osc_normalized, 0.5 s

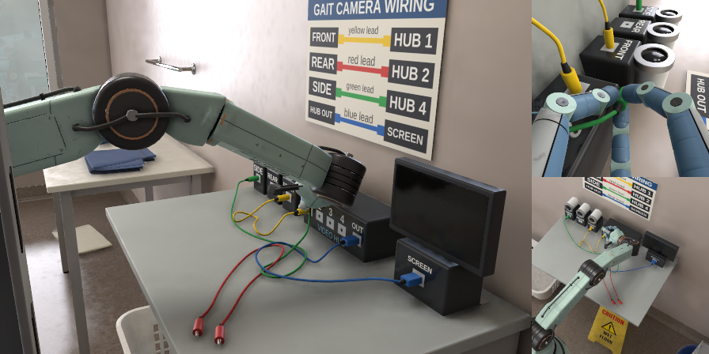R 730 65 96, 34 87 -35, 51 14 85, 7, tips 0 -10 145, 10 4 145, -12 7 145. Base. Camera 166 -791 427, 45 84 -29, 88 -47 0

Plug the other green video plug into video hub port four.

[-0.093, -0.114, 0.069, 0.094, 0.078, -0.240, 0.81, 0.000, 0.000, 0.000, 0.000, 0.000, 0.000, 0.000, 0.000, 0.000, 0.000, 0.000, 0.000]
